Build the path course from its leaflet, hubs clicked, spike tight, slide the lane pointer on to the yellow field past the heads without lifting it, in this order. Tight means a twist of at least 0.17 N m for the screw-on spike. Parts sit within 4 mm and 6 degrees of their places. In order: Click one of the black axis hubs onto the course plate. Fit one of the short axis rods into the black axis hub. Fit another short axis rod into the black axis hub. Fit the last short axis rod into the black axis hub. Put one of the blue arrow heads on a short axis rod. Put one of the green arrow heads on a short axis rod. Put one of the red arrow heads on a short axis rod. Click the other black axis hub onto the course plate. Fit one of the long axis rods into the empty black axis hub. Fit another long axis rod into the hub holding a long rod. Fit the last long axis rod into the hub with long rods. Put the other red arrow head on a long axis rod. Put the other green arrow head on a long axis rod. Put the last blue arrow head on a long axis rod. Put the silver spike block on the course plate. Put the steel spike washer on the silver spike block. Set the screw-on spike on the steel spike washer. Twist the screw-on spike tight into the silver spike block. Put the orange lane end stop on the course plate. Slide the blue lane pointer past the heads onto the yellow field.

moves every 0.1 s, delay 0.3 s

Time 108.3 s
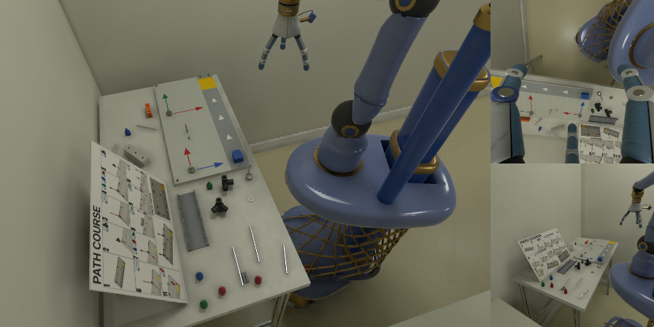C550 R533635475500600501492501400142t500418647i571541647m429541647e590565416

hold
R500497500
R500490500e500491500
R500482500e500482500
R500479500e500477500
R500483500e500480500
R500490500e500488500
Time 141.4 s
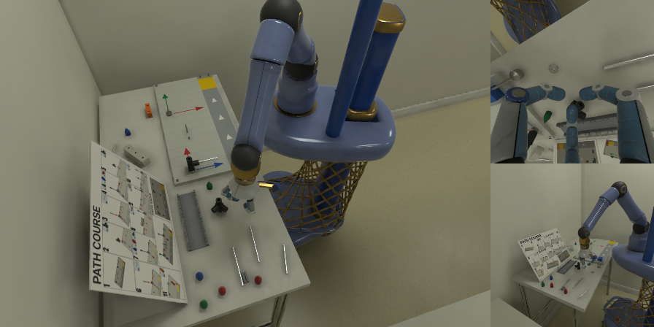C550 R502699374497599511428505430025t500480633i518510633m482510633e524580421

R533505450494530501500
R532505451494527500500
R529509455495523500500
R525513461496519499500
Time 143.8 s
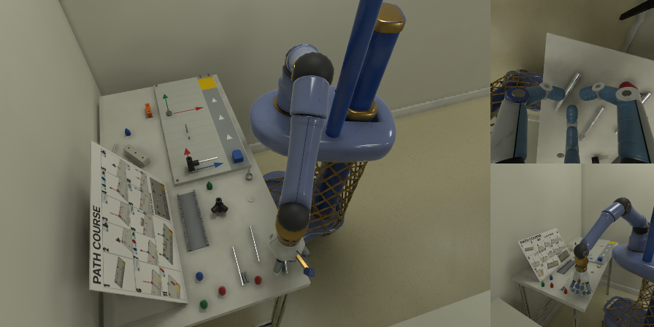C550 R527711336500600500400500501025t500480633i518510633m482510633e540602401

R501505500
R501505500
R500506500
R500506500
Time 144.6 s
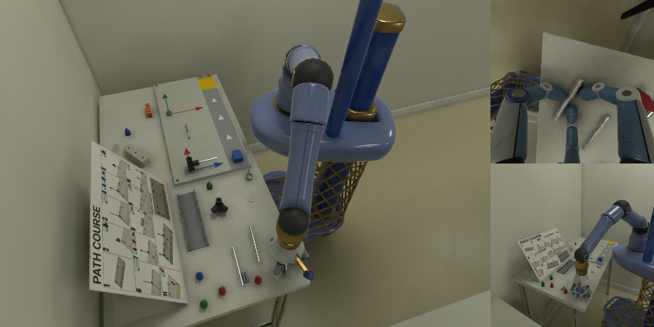C550 R527716336500600500400500502024t500480632i518510632m483510632e540604400

hold
hold
hold
R500499501t500503500i497498500m503498500
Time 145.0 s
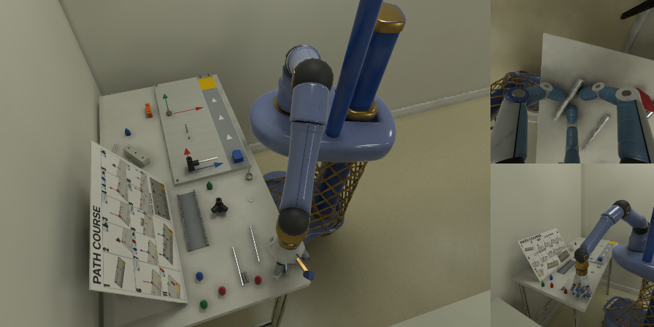C550 R527716336500600500400500502024t500480633i518510633m482510633e540604400

Rt500505500i495498500m505498500
Rt500505500i495497500m505498500
Rt500504500i495497500m505497500
Rt500504500i495497500m505497500
Rt500504500i495497500m505497500
Rt500499500i495497500m505497500
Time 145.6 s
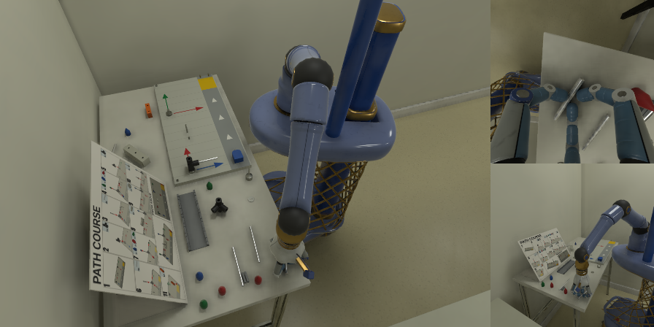C550 R527715336500600500400500502013t500485633i512507633m487508633e540604400

Ri495497499m505497499
Ri495496499m505496499
Rt500506497i495497496m505496496
Rt500513492i487492487m513492487
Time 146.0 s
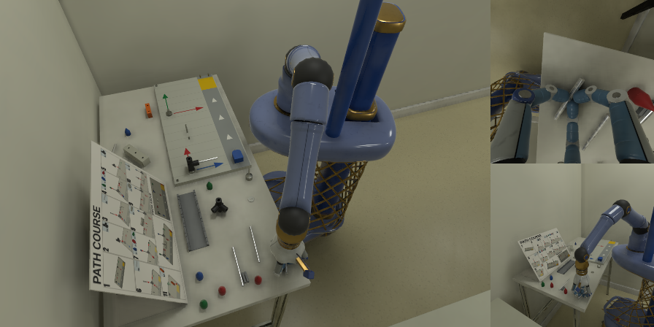C550 R527715336500600500400500502006t500485633i507505634m493505633e540604400

Rt500519486i479488477m520488477
R500499500t500519486i478488476m521487476
R500495500i479486477m521486477
R499489502500501500500t500518487
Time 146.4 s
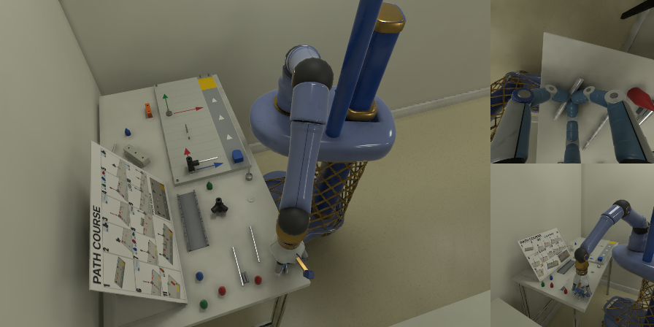C550 R527716336500600500400500502002t500488632i506505632m495505632e540604400

R495479510500503500500t500518486i479486476
R489470521500507500500
R481470536500511500500
R474474548501515500500
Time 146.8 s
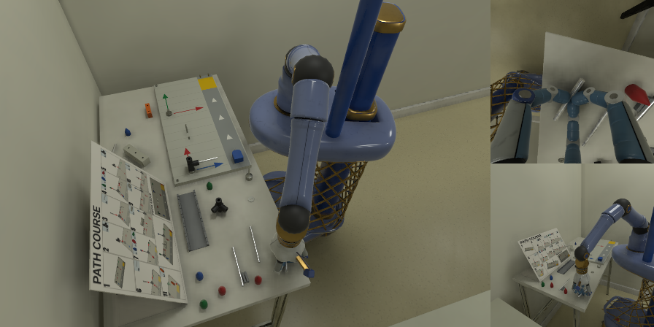C550 R526711338500600500400500503002t500488632i505505632m495505632e540600402

R470477553501518500500
R470478555501520500500
R470481556501523500500
R470484556501524499500
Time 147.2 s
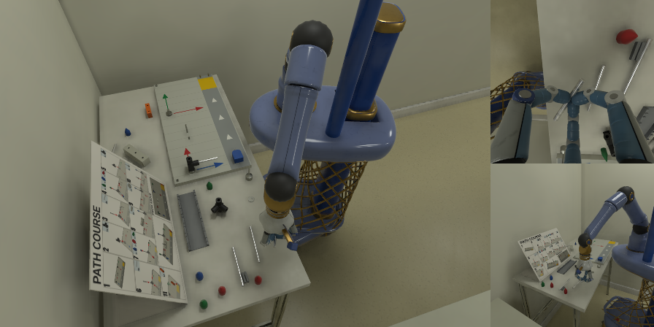C550 R517700356500600499403500523002t500488632i505505632m495505632e537583414

R470487556501525499500
R469489557502526500500
R469491558502528500500
R469492557501529500500
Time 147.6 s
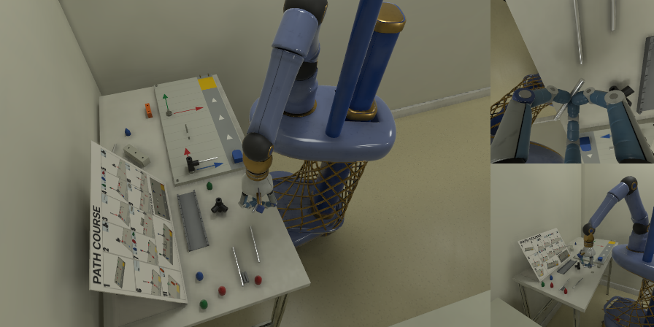C550 R505693379501600499416501554001t500488632i505505632m495505632e535572428

R469494557501529500500
R469496558502530500500
R469497558502530500500
R469498557501530501500
